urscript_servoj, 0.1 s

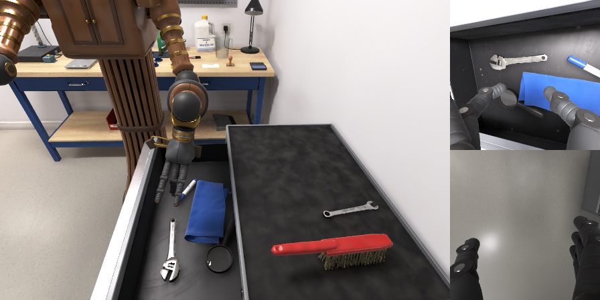R joints 54 0 62 0 -115 -90, 700 -237 315, 0 0 -100, 0 100 0, 126, tips 0 -75 145, 23 74 147, 0 74 147, -23 74 147. L joints 29 16 80 26 -92 -10, 662 323 194, 29 -18 -94, -94 13 -31, 52, tips 0 36 145, 23 -103 129, 0 -34 147, -23 -102 130. Torso joints 906. Camera 1132 426 708, -77 6 -63, 6 100 2
servoj([0.9345, 0.0008, 1.0759, 0.0002, -2.0101, -1.5711]) # right
rq_move(0) # right
set_thumb([0.000, -0.075, 0.145]) # right
set_index([0.023, 0.074, 0.147]) # right
set_middle([0.000, 0.074, 0.147]) # right
set_ring([-0.023, 0.074, 0.147]) # right
servoj([0.5002, 0.2871, 1.3926, 0.4571, -1.6132, -0.1736]) # left
rq_move(150) # left
set_thumb([0.000, 0.036, 0.145]) # left
set_index([0.023, -0.103, 0.129]) # left
set_middle([0.000, -0.034, 0.147]) # left
set_ring([-0.023, -0.102, 0.130]) # left
set_torso([0.906])

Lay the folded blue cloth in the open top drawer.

servoj([0.9330, 0.0007, 1.0799, 0.0001, -2.0122, -1.5711]) # right
servoj([0.4282, 0.2958, 1.4600, 0.3896, -1.6141, -0.1772]) # left
rq_move(170) # left
set_thumb([0.000, 0.032, 0.144]) # left
set_middle([0.000, -0.029, 0.146]) # left
